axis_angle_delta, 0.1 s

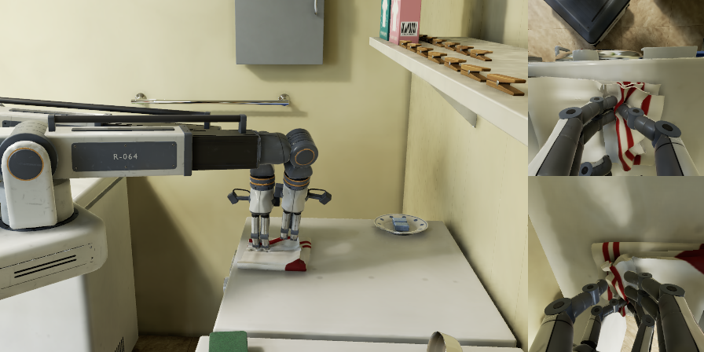R 588 -318 59, 20 34 -92, -70 -60 -38, 21, tips 0 -20 146, 12 19 146, -12 19 146. L 541 -269 19, 2 3 -100, 76 65 3, 1, tips 0 11 144, 12 -6 145, -12 -7 145. Camera -296 -1256 575, 62 73 -28, 76 -65 -1

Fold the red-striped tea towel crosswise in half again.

right position: 0.0 0.0 0.7; rotation: 0.87 0.34 -0.36 0.1; gripper: 2.1; thumb: 0.0 0.0 0.0; index: 0.0 0.0 0.0; middle: 0.0 0.1 0.0
left position: 0.3 0.2 -0.1; rotation: -0.47 0.88 0.01 0.5; gripper: 1.9; thumb: 0.0 0.8 0.2; index: 0.0 -1.3 0.1; middle: 0.0 -1.3 0.1
